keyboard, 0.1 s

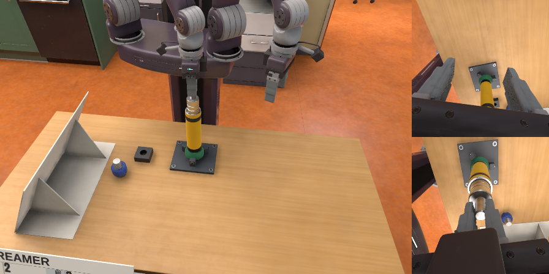R -40 562 760, 0 100 0, -3 0 -100, 17. L 206 517 702, 0 100 0, -50 0 -86, 74. Base. Camera 893, 0 71 70, 100 -1 0

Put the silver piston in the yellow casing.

R> f2 x17
